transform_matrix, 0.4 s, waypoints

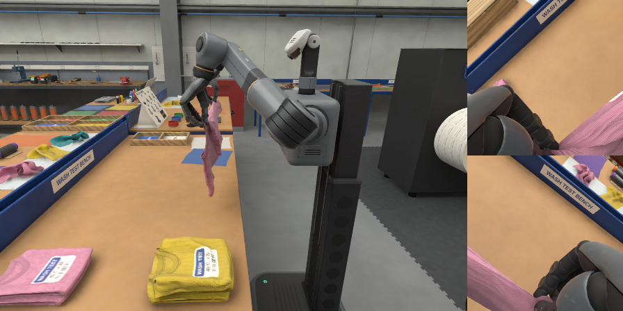R 411 -192 392, -34 1 -94, 94 -2 -34, 0, tips 18 46 120, 25 60 125, 6 58 125, -13 52 121. L 424 211 393, -34 1 -94, -94 3 34, 0, tips 15 -39 124, 24 -52 125, 6 -52 126, -13 -47 121. Base. Camera 328 1097 606, 0 -94 -35, -100 0 1
right matrix: 0.025 0.941 -0.336 0.411 1.000 -0.022 0.010 -0.192 0.002 -0.336 -0.942 0.392; gripper: 0.000; thumb: 0.018 0.046 0.120; index: 0.025 0.060 0.125; middle: 0.006 0.058 0.125; ring: -0.013 0.052 0.121
left matrix: -0.029 -0.940 -0.340 0.424 -1.000 0.026 0.012 0.211 -0.002 0.340 -0.940 0.393; gripper: 0.000; thumb: 0.015 -0.039 0.124; index: 0.024 -0.052 0.125; middle: 0.006 -0.052 0.126; ring: -0.013 -0.047 0.121
base: 0.000 0.000 0.000

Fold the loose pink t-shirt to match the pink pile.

right matrix: 0.024 0.939 -0.343 0.412 1.000 -0.023 0.009 -0.192 0.000 -0.343 -0.939 0.392; thumb: 0.021 0.066 0.110; index: 0.023 0.039 0.116; middle: 0.006 0.048 0.120; ring: -0.013 0.053 0.121
left matrix: -0.028 -0.939 -0.343 0.425 -1.000 0.026 0.011 0.212 -0.001 0.343 -0.939 0.393; thumb: 0.022 -0.076 0.106; index: 0.022 -0.028 0.114; middle: 0.006 -0.040 0.119
